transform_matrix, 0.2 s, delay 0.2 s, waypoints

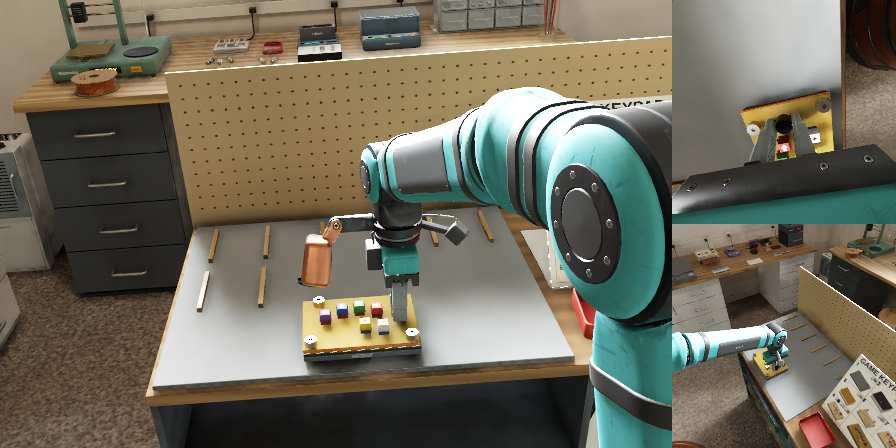R 721 -120 790, 0 0 -100, -92 38 0, 22. Base. Camera -30 287 1412, 81 -34 -49, -42 -91 -6
matrix: -0.385 -0.923 0.003 0.721 -0.923 0.385 0.004 -0.120 -0.005 -0.001 -1.000 0.790; gripper: 0.022
base: 0.000 0.000 0.000

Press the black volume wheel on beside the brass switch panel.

matrix: -0.384 -0.923 0.001 0.721 -0.923 0.384 0.002 -0.120 -0.003 0.000 -1.000 0.793; gripper: 0.021
base: -0.001 0.000 0.000
